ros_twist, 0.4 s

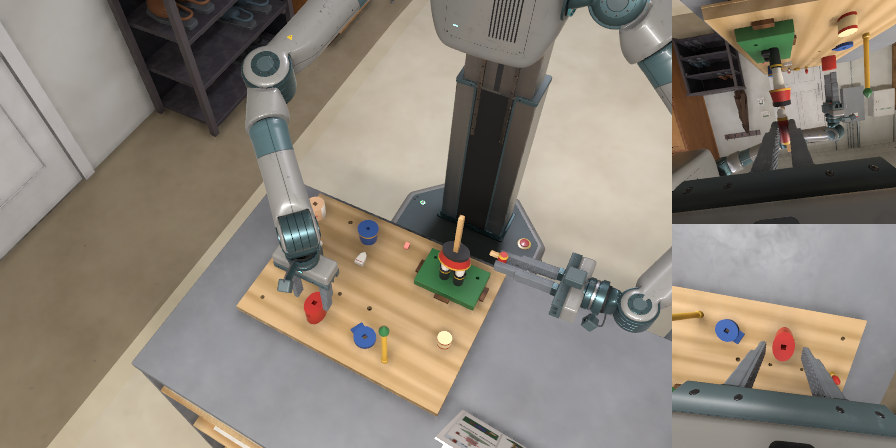R 733 -105 939, 0 0 -100, 2 -100 0, 63. L 516 233 1036, 1 -100 -8, 100 1 1, 17. Base. Camera 1194 330 2101, -46 -34 -82, -51 86 -7

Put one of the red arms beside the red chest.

right_twist: {linear: {x: 0.000, y: 0.002, z: -0.021}, angular: {x: 0.00, y: 0.00, z: -0.01}}
right_gripper: {position: 0.063}
left_twist: {linear: {x: 0.000, y: 0.000, z: 0.000}, angular: {x: 0.00, y: 0.00, z: 0.00}}
left_gripper: {position: 0.000}
cmd_vel: {linear: {x: 0.000, y: 0.000}, angular: {z: 0.000}}
